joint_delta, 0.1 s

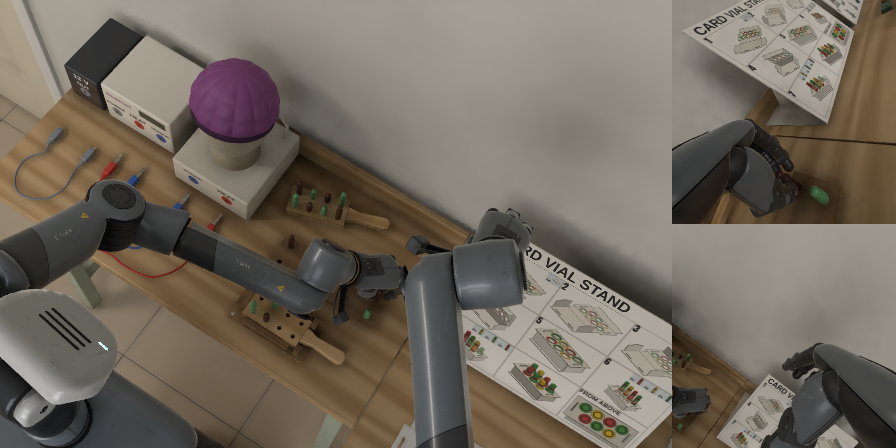R joints 7 126 17 118 110 -61 39, 520 -312 467, 0 0 -100, 100 0 0, 96, tips 17 -13 122, 29 106 123, 6 107 125, -18 107 121. L joints 62 12 -82 76 31 -46 54, 558 -204 48, 4 -6 -100, -74 67 -7, 14, tips 17 -32 123, 25 -62 125, 6 -62 124, -13 -40 67. Torso joints 706. Camera 34 -280 1439, 39 14 -91, 53 -85 9

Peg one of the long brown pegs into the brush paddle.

L499499500499500501500499t500500500i500501500m500501500r500500500
